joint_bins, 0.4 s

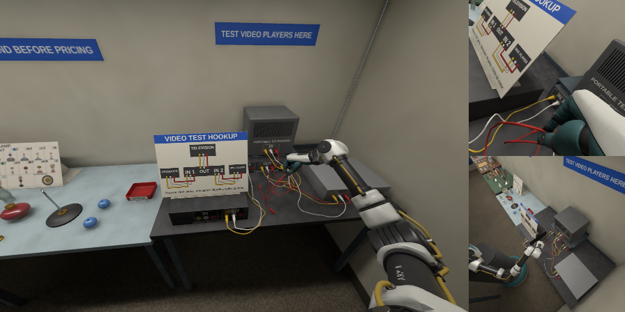R joints 26 59 86 86 -73 -21, 513 -465 217, 8 25 -96, 91 37 18, 0, tips 15 44 125, 17 50 125, 7 45 63, -10 43 56, -22 42 51. Torso joints 367. Base. Head -21 32. Camera 87 -39 688, 77 -31 -56, -37 -93 1

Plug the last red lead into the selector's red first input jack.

141 123 135 112 122 136 0 128 128 128 128 128 128 128 128 128 128 128 128 128 128 128 128 128 128 128 128 128
